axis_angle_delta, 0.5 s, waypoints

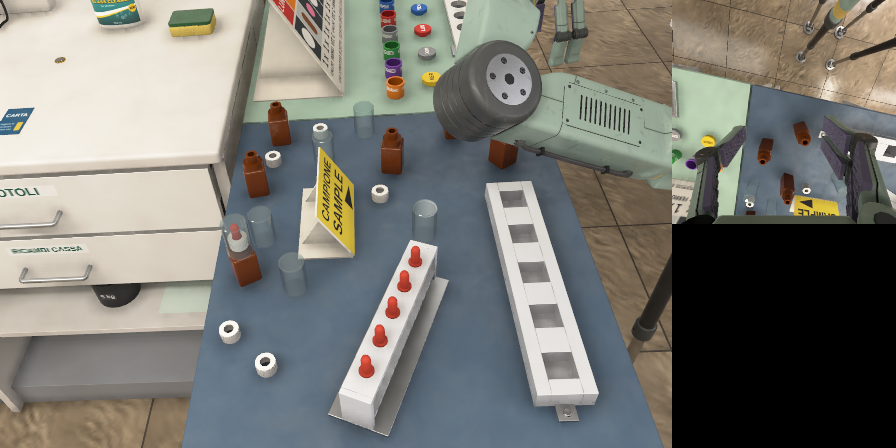R 392 -255 192, 0 0 -100, -19 98 0, 92. Base. Camera 697 639 715, 5 -70 -71, -100 1 -8

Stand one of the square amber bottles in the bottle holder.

position: 6.4 6.3 -4.2; rotation: 0.00 0.00 1.00 21.5; gripper: 6.6
base: 0.0 0.0 0.0
